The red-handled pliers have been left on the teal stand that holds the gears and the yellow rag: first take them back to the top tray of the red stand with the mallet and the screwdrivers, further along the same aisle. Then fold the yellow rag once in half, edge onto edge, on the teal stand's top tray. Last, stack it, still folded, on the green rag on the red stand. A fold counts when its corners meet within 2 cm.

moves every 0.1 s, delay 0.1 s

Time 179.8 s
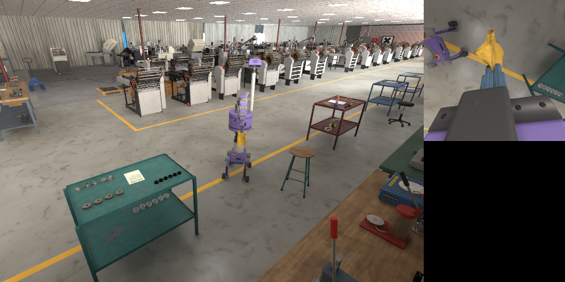C525 R591757855500600500477500403004e598669908

B478508509
B487505506
B494502503
B495503502
B491508504
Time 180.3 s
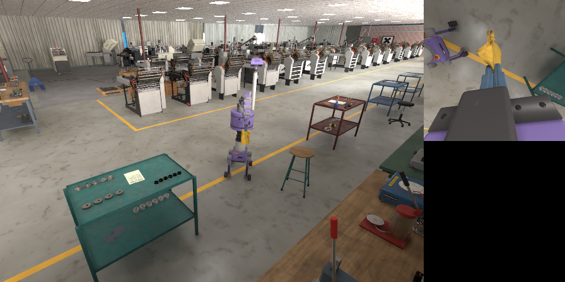C525 R602757863500600500480500402004e608669917

B484514508
B476520512
B469525515
B464529517
B459532520
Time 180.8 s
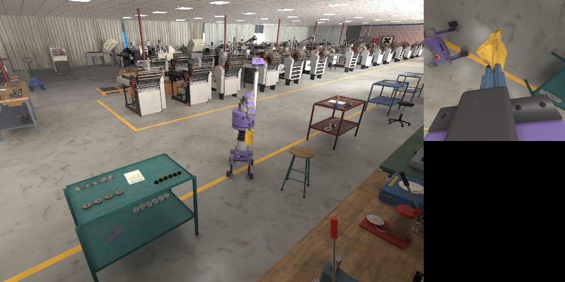C525 R617757872500600500484500401004e622668925

B454535523
B450538525
B447540526
B444542526
B443543527
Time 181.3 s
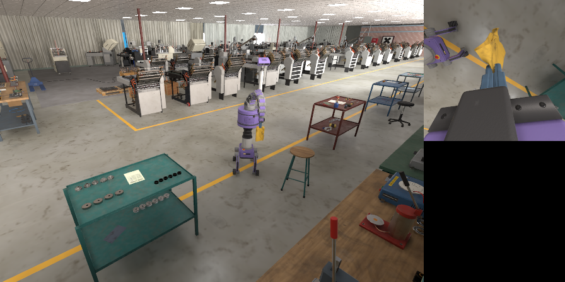C525 R655757894500600500492500400003e655668947

B443543527
B444543527
B446542527
B449539525
B452537523
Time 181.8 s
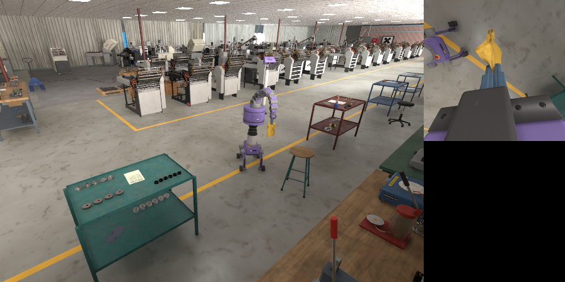C525 R698757924500600500502500400003e692669978

B456534522
B461530519
B467525516
B473521513
B480516510
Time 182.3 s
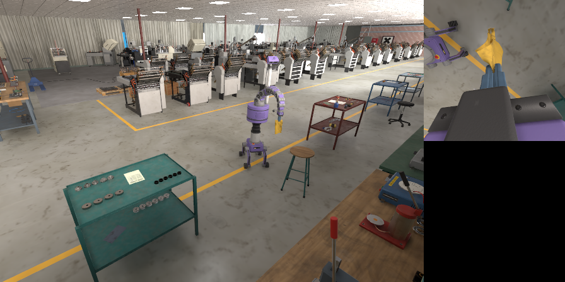C525 R727757950500600500510500400003e716669999

B486511507
B493505504
B497504502
B495508503
B490515506
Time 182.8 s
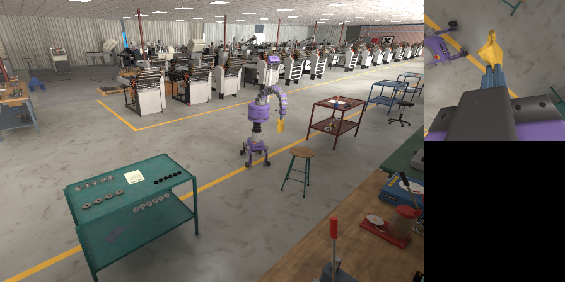C525 R735757958500600500512500401003e723669999

B485523510
B480531513
B476537516
B472541519
B468546521
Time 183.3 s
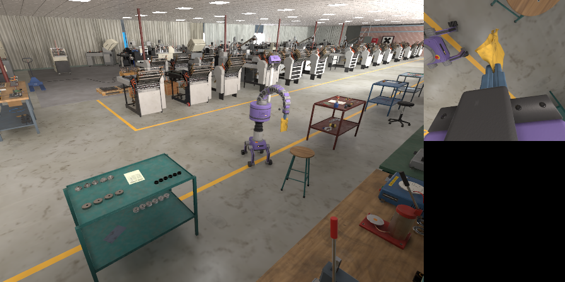C525 R753757970500600500516500401003e741669999

B464550523
B462553525
B461555526
B460557526
B459558526
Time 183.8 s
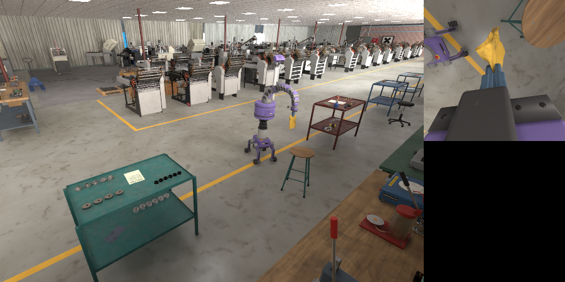C525 R791757999500600500525500403003e774668999

B459558526
B461556526
B463554525
B465551523
B467546521
